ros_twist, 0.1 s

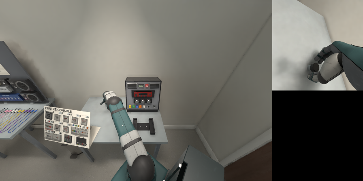R 752 -272 36, -13 -12 -98, 98 -17 -11, 40, tips 15 20 124, 21 74 125, 4 75 125. Base. Head -50 36. Camera -4 106 808, 52 -62 -58, -77 -64 0

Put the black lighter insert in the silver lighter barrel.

twist: {linear: {x: 0.002, y: 0.000, z: -0.010}, angular: {x: 0.00, y: 0.00, z: 0.00}}
gripper: {position: 0.040}
thumb: {thumb_x: 0.000, thumb_y: 0.000, thumb_z: 0.000}
index: {index_x: 0.000, index_y: 0.000, index_z: 0.000}
middle: {middle_x: 0.000, middle_y: 0.000, middle_z: 0.000}
cmd_vel: {linear: {x: 0.000, y: 0.000}, angular: {z: 0.00}}
head: {pan: 0.00, tilt: 0.00}
